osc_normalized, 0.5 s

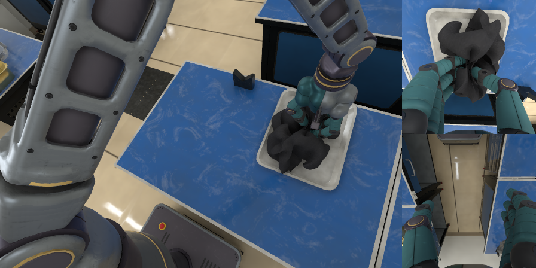R 713 116 348, 0 0 -100, 0 100 0, 202, tips 0 -119 232, 37 116 235, 0 116 235, -37 116 235. L 361 797 136, 0 0 -100, -100 -7 0, 13, tips 0 20 229, 37 -18 232, 0 -21 233, -37 -24 234. Camera 338 351 867, -39 30 -87, 85 48 -22

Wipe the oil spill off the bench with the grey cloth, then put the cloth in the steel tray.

[0.000, 0.000, 0.000, 0.000, 0.000, 0.000, -1.00, 0.000, 0.000, 0.000, 0.000, 0.000, 0.000, 0.000, 0.000, 0.000, 0.000, 0.000, 0.000, 0.000, 0.000, 0.000, 0.000, 0.000, 0.000, 1.00, 0.000, 0.000, 0.000, 0.000, 0.000, 0.000, 0.000, 0.000, 0.000, 0.000, 0.000, 0.000]
